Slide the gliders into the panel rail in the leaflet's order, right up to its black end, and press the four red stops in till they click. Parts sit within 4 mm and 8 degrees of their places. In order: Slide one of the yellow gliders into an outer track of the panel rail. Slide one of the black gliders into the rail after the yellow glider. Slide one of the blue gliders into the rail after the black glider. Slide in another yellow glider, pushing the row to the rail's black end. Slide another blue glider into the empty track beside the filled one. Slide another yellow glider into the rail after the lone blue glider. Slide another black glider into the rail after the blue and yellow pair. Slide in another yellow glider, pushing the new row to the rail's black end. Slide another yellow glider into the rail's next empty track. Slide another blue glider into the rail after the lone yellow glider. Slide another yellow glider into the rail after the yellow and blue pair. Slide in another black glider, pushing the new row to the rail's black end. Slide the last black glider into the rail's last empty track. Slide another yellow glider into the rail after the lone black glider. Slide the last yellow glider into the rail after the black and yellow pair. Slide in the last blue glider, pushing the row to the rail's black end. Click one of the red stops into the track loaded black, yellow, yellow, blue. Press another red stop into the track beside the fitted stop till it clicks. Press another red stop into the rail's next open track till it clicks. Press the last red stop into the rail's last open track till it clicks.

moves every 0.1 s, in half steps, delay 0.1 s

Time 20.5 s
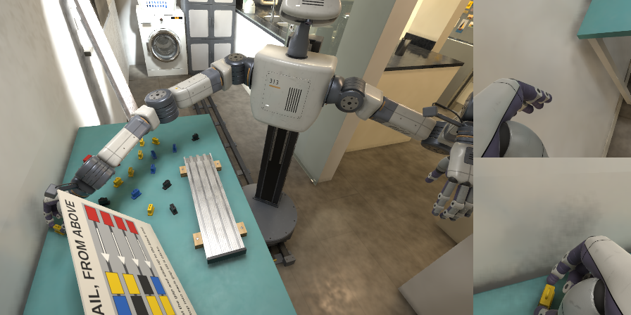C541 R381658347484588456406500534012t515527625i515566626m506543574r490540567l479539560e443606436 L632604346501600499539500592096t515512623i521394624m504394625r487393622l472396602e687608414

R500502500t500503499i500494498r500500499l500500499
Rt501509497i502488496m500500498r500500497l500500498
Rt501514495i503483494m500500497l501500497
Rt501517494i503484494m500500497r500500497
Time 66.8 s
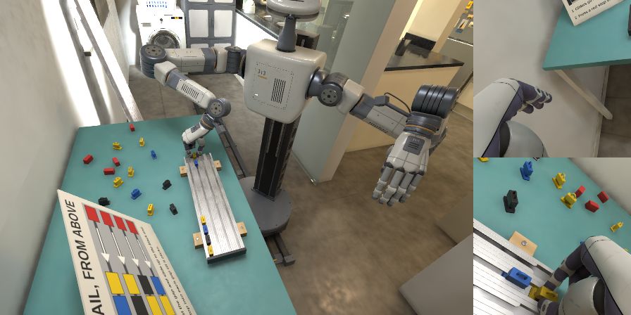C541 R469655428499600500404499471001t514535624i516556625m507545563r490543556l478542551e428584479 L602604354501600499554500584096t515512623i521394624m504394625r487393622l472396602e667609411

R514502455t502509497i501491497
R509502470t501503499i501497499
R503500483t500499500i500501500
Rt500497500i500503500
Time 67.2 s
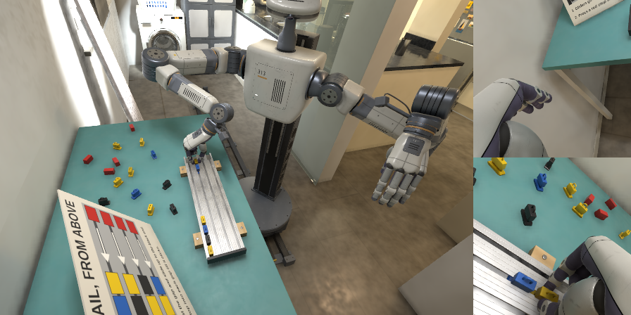C541 R471654420499600500404500471002t515534624i516556626m507545563r490543556l478542551e431584472 L602605354501600499554500584096t515512623i521394624m504394625r487393622l472396602e667609411

Rt500495500i499505500
Rt501491500i499511499m500499505r500498504l501498503
Rt500495500i499508500m500499504l500499503
Rt500498500m499499507r500498506l501498505
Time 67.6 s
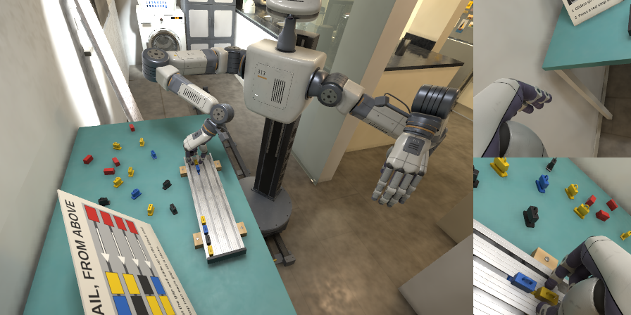C541 R471654419500600500404500471010t515528624i515563625m507544564r490543557l478541552e431584472 L602605354501600499554500584096t515512623i521394624m504394625r487393622l472396602e667609411

R500496500m499500504l500499503
R500486500m500501504r500500504
R498474496500504500500m500500502r500500502l500500502
R494464491500510500500m500500502r500500502e504470498
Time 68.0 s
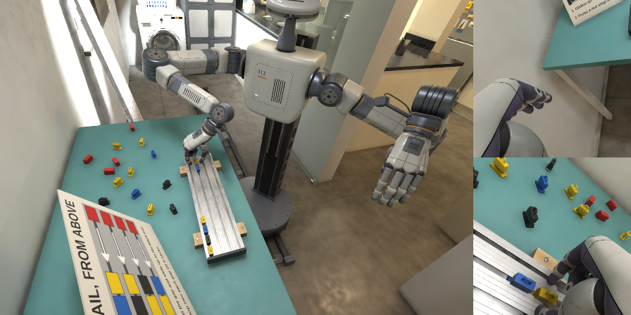C541 R471654419500600500404500471015t515526624i515568626m506544570r490541563l478539556e431583472 L602605354501600499554500584096t515512623i521394624m504394625r487393622l472396602e667609411

R483464482500522500500m500500502r500500502l501500502e510452492
R470470472500536500500m500500502e521442482
R459482460500550500500m500500502l501500501e529452473
R452490451500560500500e538458462
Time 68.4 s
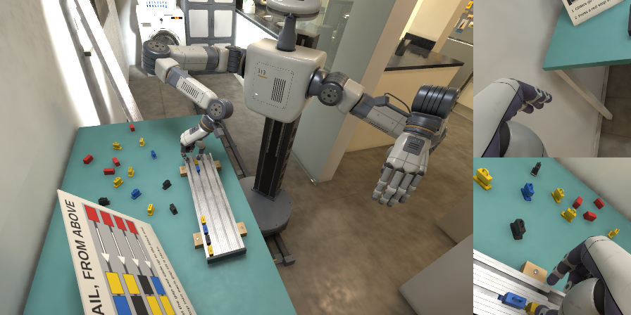C541 R468647417500600500401500484015t515526624i515568626m506544573r490541565l479539559e433576471 L602604354501600499554500584096t515512623i521394624m504394625r487393622l472396602e667609411

R448498447500564500500e534484460
R447500446499564502500e532500461
R451504450500560500500e534502460
R456502456500554500500e536498461
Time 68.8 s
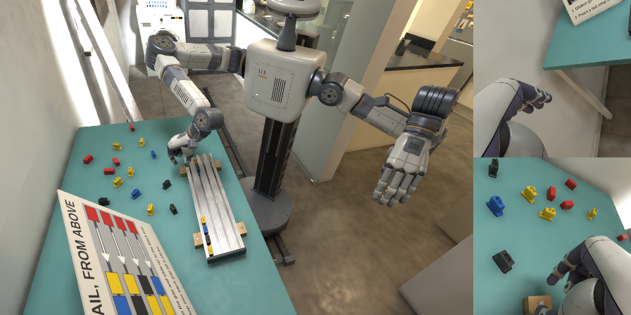C541 R459646407500600500403500526015t515526624i515568626m506543574r490541566l479539559e440571464 L602605354501600499554500584096t515512623i521394624m504394625r487393622l472396602e667609411

R467500465499542502500e526508469
R479500477499528502500e514514481
R489500488500514500500e508506491
R495500497500506500500e505500496
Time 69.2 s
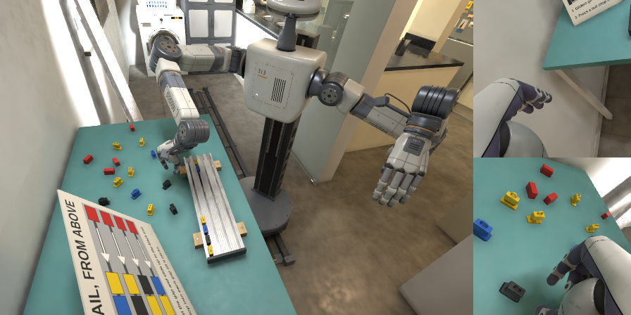C541 R452646400500600500415500553015t515526624i515568626m506543574r490541566l479539559e445572458 L602605353501600499554500584096t515512623i521394624m504394625r487393622l472396602e667609411

hold
R500500500
hold
R499504497
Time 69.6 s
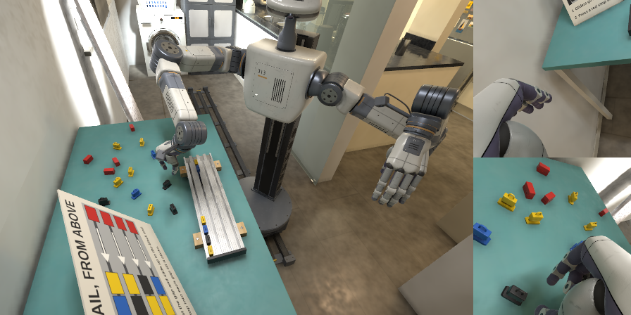C541 R451646399500600500417499556015t515526624i515568626m506543574r490541566l479539559e445572457 L602605354501600499554500584096t515512623i521394624m504394625r487393622l472396602e667609411

R494516491
R486530484
R482546479
R485550479
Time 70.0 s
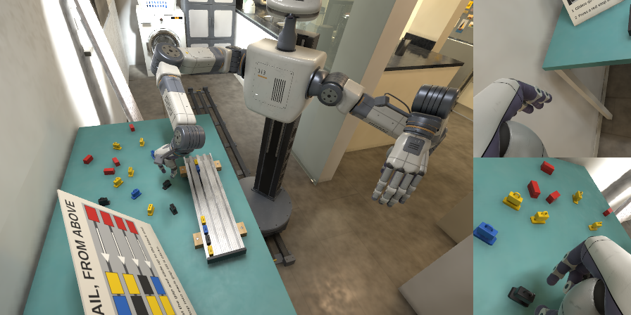C541 R450650397500600501417500556015t515526624i515568626m506543574r490541566l479539559e446574456 L602604354501600499554500584096t515512623i521394624m504394625r487393622l472396602e667609411

R491544485
R495528492t500504500i500494500
R499514497
R500506500t500504500i500494500
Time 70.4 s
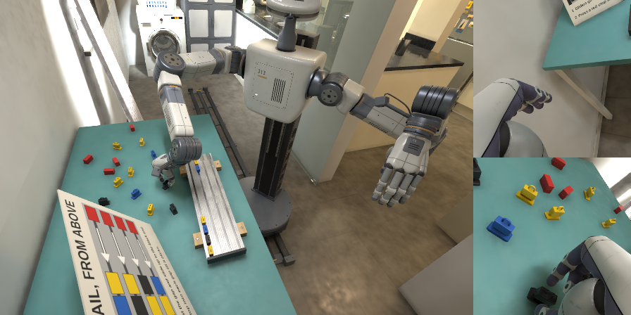C541 R448658394500600501417499556011t515528624i515565626m506543574r490541566l479539559e448580453 L602605353501600499554500584096t515512623i521394624m504394625r487393622l472396602e667609411

Rt500504500i501494500
Ri501494500
Rt500503500i501494500
Rt500504500i500494499
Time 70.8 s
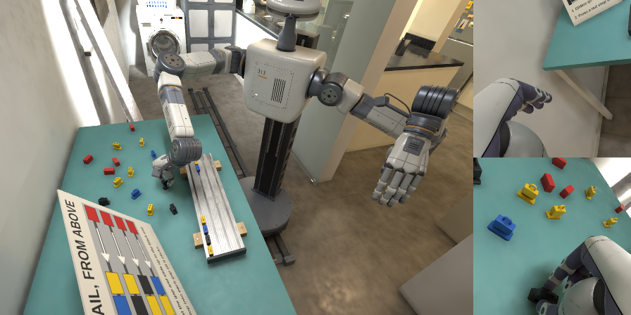C541 R448658394500600500417499555003t515532624i516558626m506544574r490541566l479539559e448580453 L602605354501600499554500584096t515512623i521394624m504394625r487393622l472396602e667609411

Rt500502500i500496499
R500498500t501507498i501492497m500500498r500500499l500500499
R500486500t501512496i502488495m500500497r500500497l500500497
R500468500500498500500t501513496i502488495m500500497
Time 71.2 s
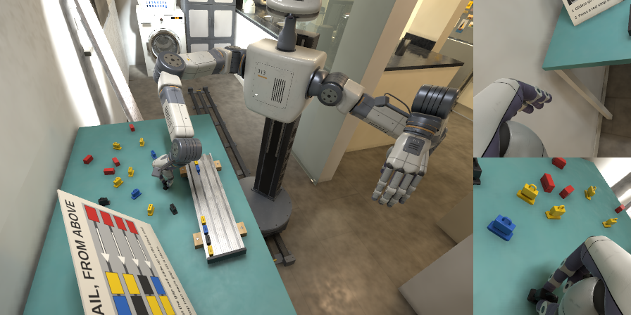C541 R448658395500600500417499555002t515533624i516555626m506544573r490541565l479539558e448580453 L602605354501600499554500584096t515512623i521394624m504394625r487393622l472396602e667609411

R505448510500492500500t501514496i502487496m500500497r500500497l501501497
R512438526500484500500m500500497r500500497
R521442553500470500500t502513496i502487495m500500497l501501498
R530456577500458500500i502486494m500500497r500500497l500500498
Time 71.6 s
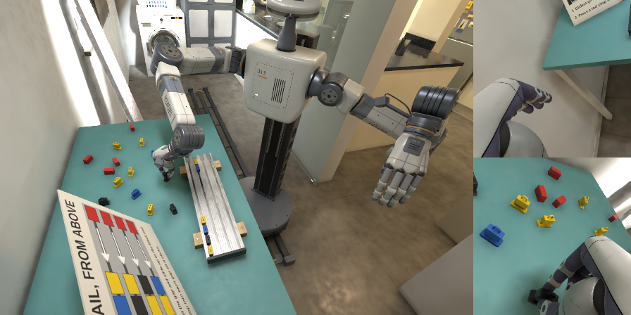C541 R450648398499600500413499549001t514534624i516555626m506544569r490541561l479540555e446574456 L602605353501600499554500584096t515512623i521394624m504394625r487393622l472396602e667609411

R537474599500446500500
R542488611501440498500i502487495m500500497r500501497l500500498
R544498615501436498500
R544502615503436499500m500500497r500501498l500501498
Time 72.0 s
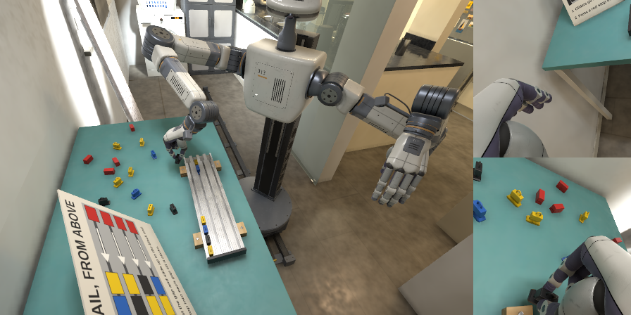C541 R457643417500600500401500515001t514533624i516555626m506544566r490541558l479540552e436565471 L602605354501600499554500584096t515512623i521394624m504394625r487393622l472396602e667609411

R541510604503442499500
R535522588503450499500e478496550
R524534560500466500500m500501499r500501499l500501500
R513540536500478500500
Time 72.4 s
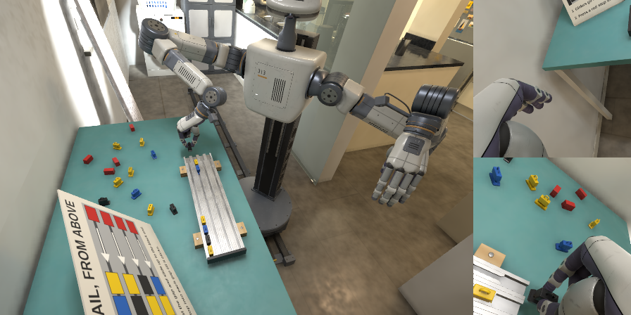C541 R464646436499600500403499478001t514533624i516555626m507544563r490542556l478541551e429563484 L602604354501600499554500584096t515512623i521394624m504394625r487393622l472396602e667609411

R506538518501490498500
R501528506
R502516501
R500506500
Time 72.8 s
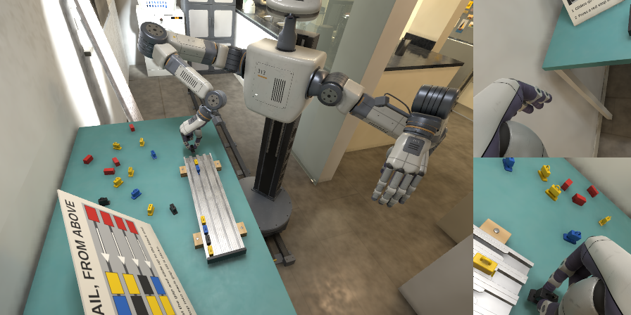C541 R465652439500600500404500471001t514533624i516555626m507545563r490543556l478542551e428566485 L602605354501600499554500584096t515512623i521394624m504394625r487393622l472396602e667609411

hold
hold
hold
R505502484500504500500
R511502471500508500500
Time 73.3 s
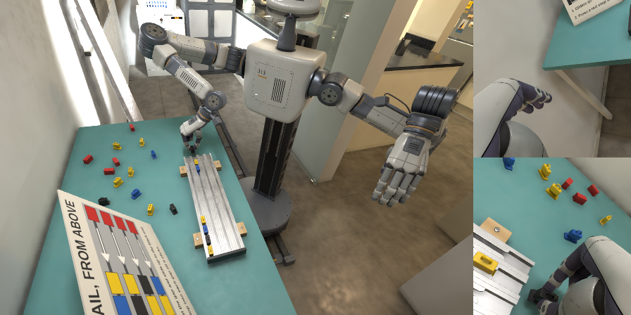C541 R465653439500600500404500471001t514533624i516555626m507545563r490543556l478542551e428567485 L602605354501600499554500584096t515512623i521394624m504394625r487393622l472396602e667609411

R511506464
R510508466
R511512464
R513512464
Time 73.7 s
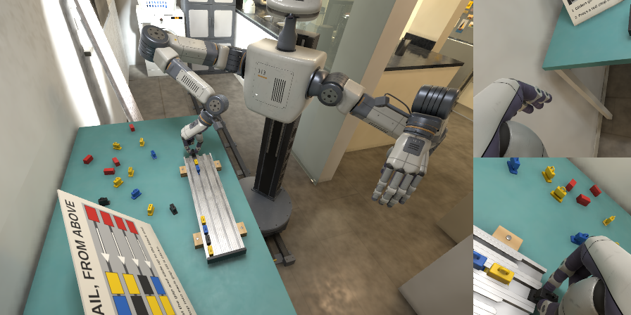C541 R467654432500600500403500475001t515533624i516555626m507545563r490543556l478542551e431568477 L602605353501600499554500584096t515512623i521394624m504394625r487393622l472396602e667609411

R515510460
R517508454
R515504453
R513500456t503510497i502490497
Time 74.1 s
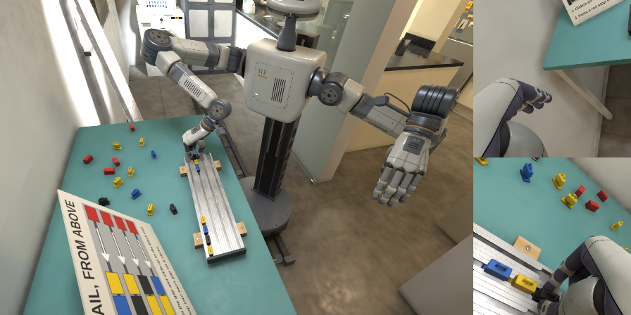C541 R470654424500600500403500475001t514534624i516555626m507545563r490543556l478542551e435569471 L602604354501600499554500584096t515512623i521394624m504394625r487393622l472396602e667609411

R509500470t501503499i501497499
R505500484t500499500i500501500
Rt499497500i499503500
Rt500496500i499505500
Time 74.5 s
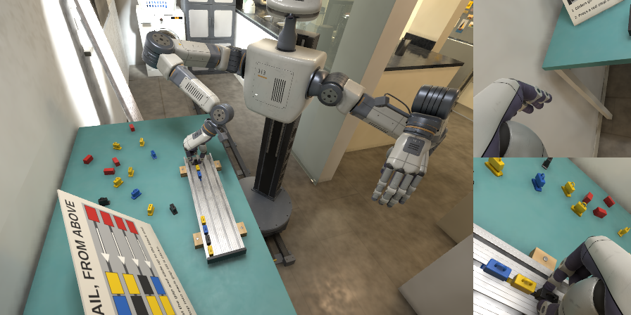C541 R471654419500600500403500475003t514532624i516556626m507545563r490543556l478542551e436569468 L602605354501600499554500584096t515512623i521394624m504394625r487393622l472396602e667609411

Rt500491500i499512499m500499505r500500503l501498502
Rt501495500i499510499m500499504r500499504l500499503
Rt501499500i500506500m500499507r500498507l501498505
Ri500501500m500500504r500499504l500499503
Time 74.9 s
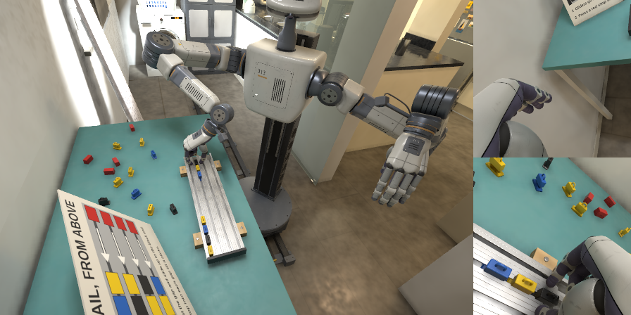C541 R471654419500600500403500475015t514525624i515566625m507544566r490542559l478541553e436569468 L602605354501600499554500584096t515512623i521394624m504394625r487393622l472396602e667609411

R500494500m500501504r500501503l501498503
R500486500m500500502r500500502l501499503
R494474499m500500502r500499503
R482466498m499500502
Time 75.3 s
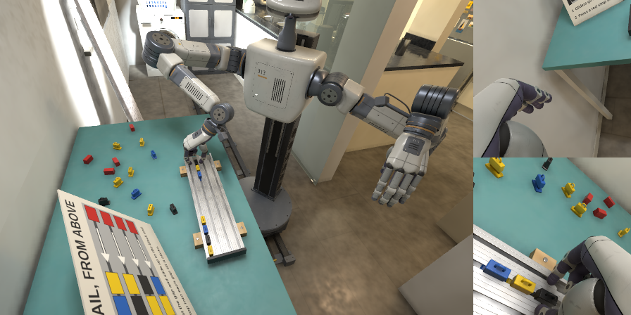C541 R471653419500600500403500475014t515526624i515568625m507544571r490541564l479539557e436569469 L602605354501600499554500584096t515512623i521394624m504394625r487393622l472396602e667609411

R457464497500502500500m499500502l500500501
R429470496m500500502
R400480494500504500500
R383492491e468494567
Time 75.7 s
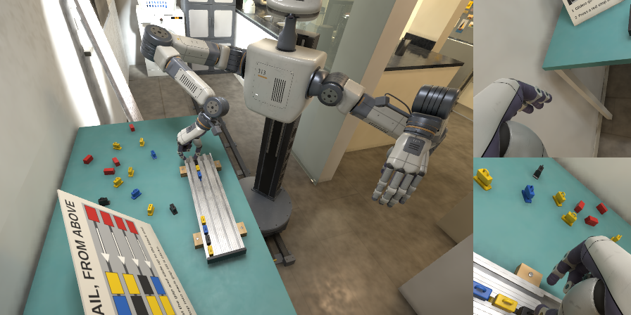C541 R464647418500600500403500475014t515526624i515568625m506543574r490540566l479538559e433565475 L602605354501600499554500584096t515512623i521394624m504394625r487393622l472396602e667609411

R373498489500504500500
R371498488499504502500
R371498488499504502500
R376498491499504502500
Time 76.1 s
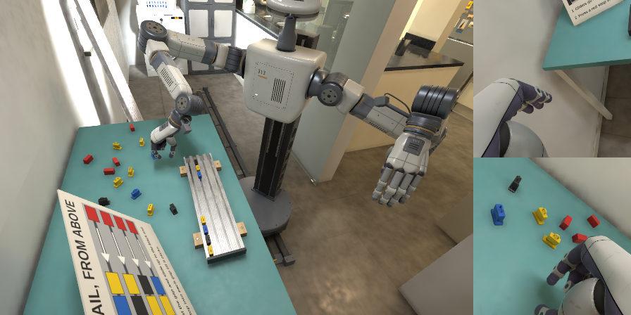C541 R440646416500600500402500478014t515526624i515568625m506544574r490540566l479538559e427565488 L602605354501600499554500584096t515512623i521394624m504394625r487393622l472396602e667609411

R382498492
R400500494500504500500
R422502494
R447504495
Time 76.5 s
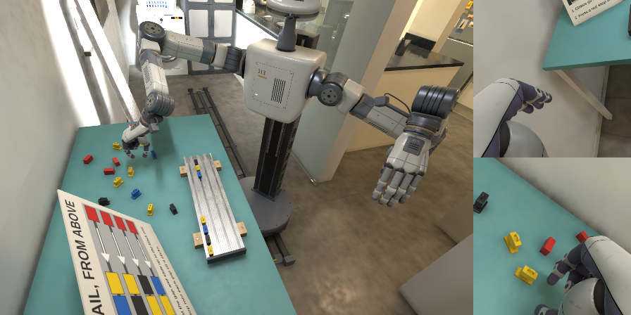C541 R418645415500600500402500480014t515526624i515568625m506544574r490540566l479538559e424568496 L602604354501600499554500584096t515512623i521394624m504394625r487393622l472396602e667609411

R472502496
R487502499
hold
R500500500
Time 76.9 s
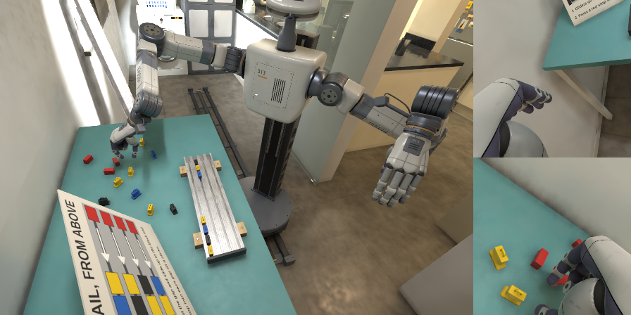C541 R410646414500600500402500481014t515526624i515568625m506544574r490540566l479538559e423569496 L602605354501600499554500584096t515512623i521394624m504394625r487393622l472396602e667609411

hold
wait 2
R502516489
R502532478
R504550472
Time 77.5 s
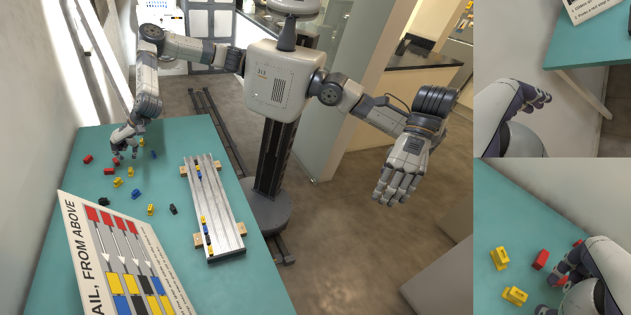C541 R410647413500600500402500481014t515526624i515568625m506544574r490540566l479538559e423570496 L602604354501600499554500584096t515512623i521394624m504394625r487393622l472396602e667609411

R504552474e508520460
R505546484
R504530490t500505500i500496500
R502516497
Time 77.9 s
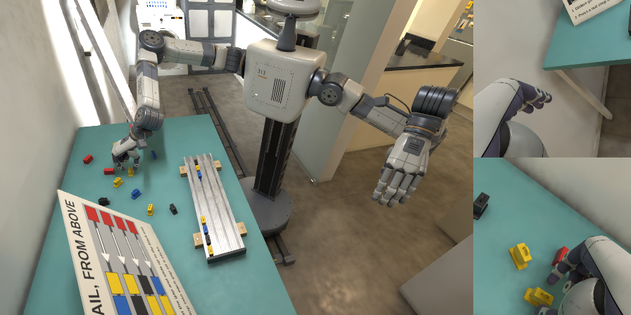C541 R411657409500600500402500481014t515527624i515568625m506544574r490540566l479538559e424574489 L602605353501600499554500584096t515512623i521394624m504394625r487393622l472396602e667609411

Ri500496500
Rt500504500i500496500
R500502500t500504500i500496500
Rt500504500i500496500
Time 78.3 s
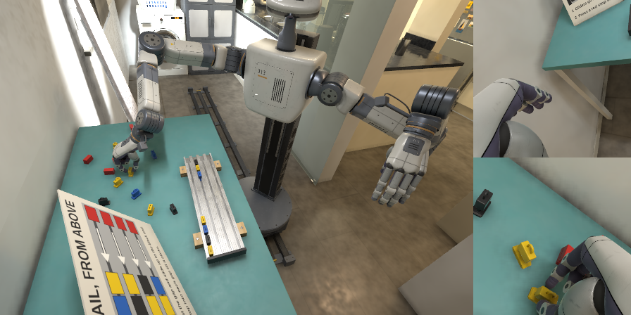C541 R411658408500600500402500481005t515533624i515562625m506544574r490540566l479538559e425575488 L602605354501600499554500584096t515512623i521394624m504394625r487393622l472396602e667609411

Rt500504500i500496500
Rt500504500i501496500
R500496500t500503499i500497499
R500484500t501507497i501493497m500500498r500500498l500501498
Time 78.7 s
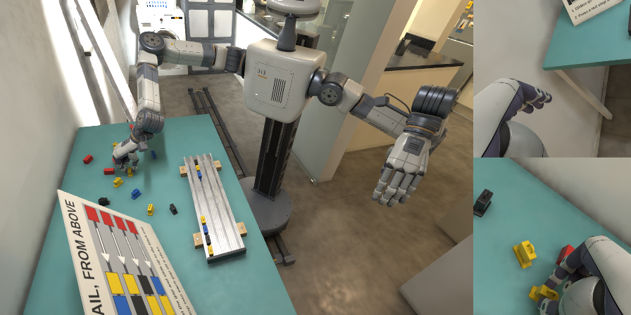C541 R411658408500600500402500481001t515535625i516560626m506544574r490540566l479538559e425575488 L602605354501600499554500584096t515512623i521394624m504394625r487393622l472396602e667609411

R502468501t501512495i502488495m500500497r500500497l501500497
R511448505i502489496m500500497l501500497
R525436513m500500497r500500497l501501497
R549438528500498500500m500500497r500500497l500500497
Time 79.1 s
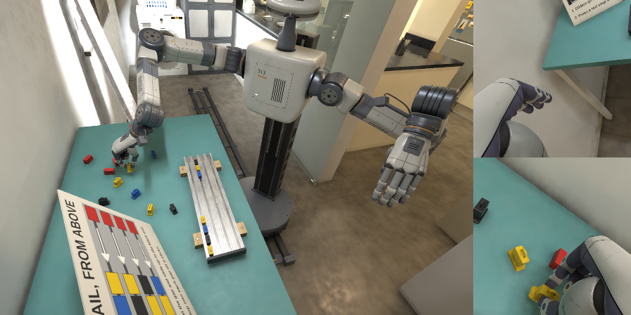C541 R413651409500600500402500481000t515536624i516558625m507544571r490540563l479539556e425572489 L602605353501600499554500584096t515512623i521394624m504394625r487393622l472396602e667609411

R572452543500496500500m500500497r500500497l500500498
R594474554500496500500m500500497r500500497l500500498
R608490558500494500500e503478514
R611500560m500500497r499501498l500501498
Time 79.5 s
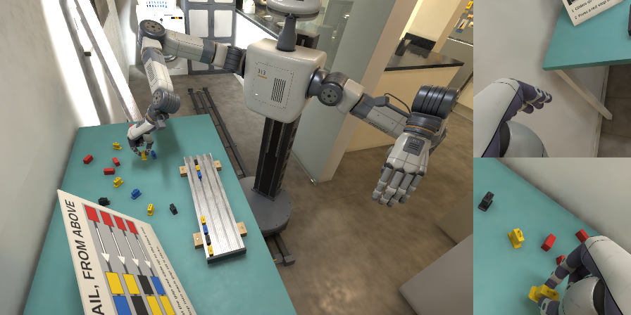C541 R427643417499600499402499479000t515536624i516558625m507544567r491540559l479539553e424567495 L602605354501600499554500584096t515512623i521394624m504394625r487393622l472396602e667609411

R613502561503494499500
R613502564503494499500m500500497r500501498l500501499
R611502564501494498500
R598510559501494498500
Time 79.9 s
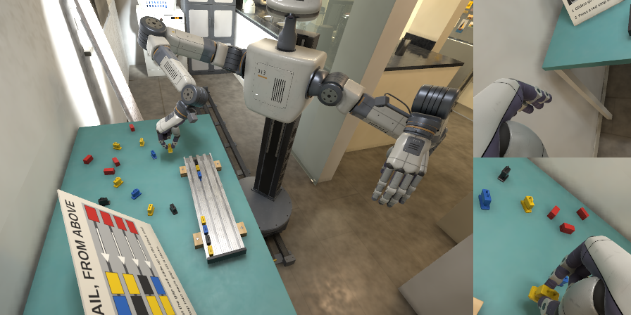C541 R449643429499600500403499475000t515536624i516558625m507544564r490541557l479541551e425564495 L602605354501600499554500584096t515512623i521394624m504394625r487393622l472396602e667609411

R581522548t502511497m500501499r499501499l500501499e513500461
R560536533
R539542520501498498500
R520540510
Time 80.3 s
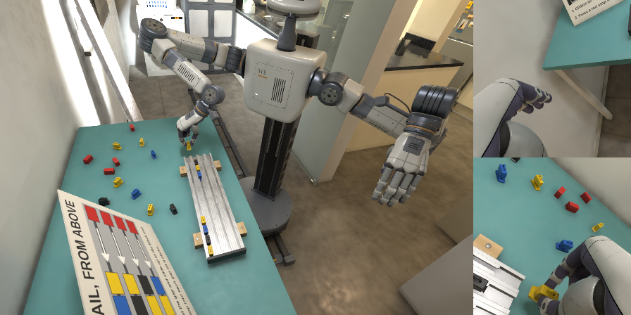C541 R463647438499600500404499473000t516536624i516558625m507545563r490542556l478542551e427564489 L602604354501600499554500584096t515512623i521394624m504394625r487393622l472396602e667609411

R507530504
R502518501
hold
hold
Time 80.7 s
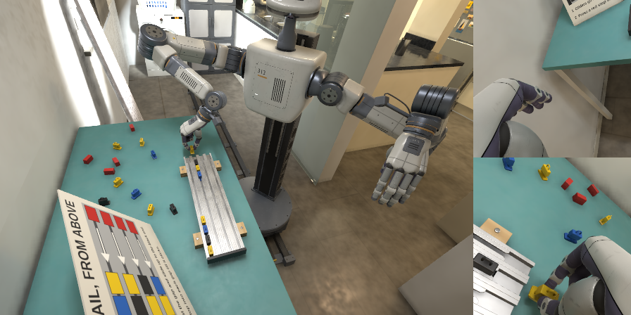C541 R465653439500600500404500472000t516536624i516558625m507545563r490542556l478542550e427568485 L602605354501600499554500584096t515512623i521394624m504394625r487393622l472396602e667609411

hold
R503500499500498500500
R505502496500494500500
R507502488
R507504481
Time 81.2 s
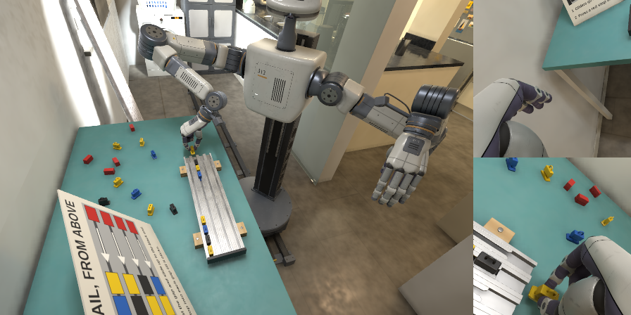C541 R466653438500600500405500469000t516536624i516558625m507545563r490542556l478542550e427568485 L602605354501600499554500584096t515512623i521394624m504394625r487393622l472396602e667609411

R510504473
R510508469
R512510465
R513512464
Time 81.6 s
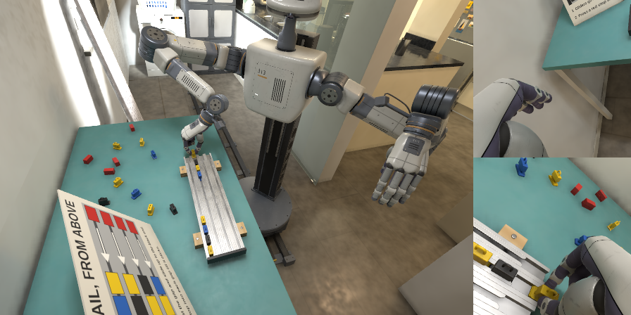C541 R467654433500600500405500469000t516536624i516558625m507545563r490542556l478542550e429568480 L602605354501600499554500584096t515512623i521394624m504394625r487393622l472396602e667609411

R515508457
R514506452
R515504446
R516502440500500500500
